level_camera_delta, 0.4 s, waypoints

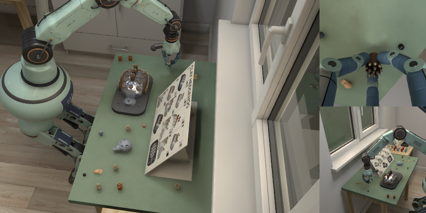R 77 1140 1206, 1 100 0, 22 0 97, 13, tips 0 -13 146, 13 8 146, -13 7 146. Base. Camera 1210, 2 78 63, 100 -2 0

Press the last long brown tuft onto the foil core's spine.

R465430471500499501487t500517490i478487485m522488485
